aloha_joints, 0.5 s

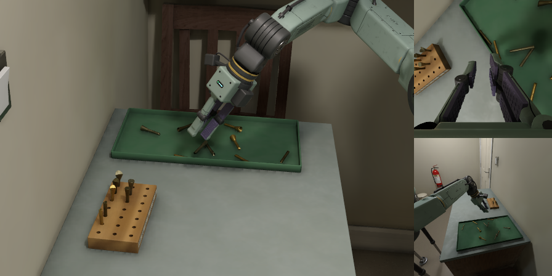R joints 68 102 -79 129 79 -76 -75, 711 -11 102, 51 0 -86, -55 -77 -33, 22. Torso joints 601. Base. Camera 635 1270 790, 4 -87 -49, -100 -7 4
[1.195, 1.781, -1.384, 2.256, 1.373, -1.334, -1.315, 0.18, 0.601, 0.000, 0.000, 0.000]

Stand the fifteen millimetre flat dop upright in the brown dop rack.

[1.299, 1.781, -1.360, 2.122, 1.686, -1.479, -1.396, 0.18, 0.601, 0.000, 0.000, 0.000]
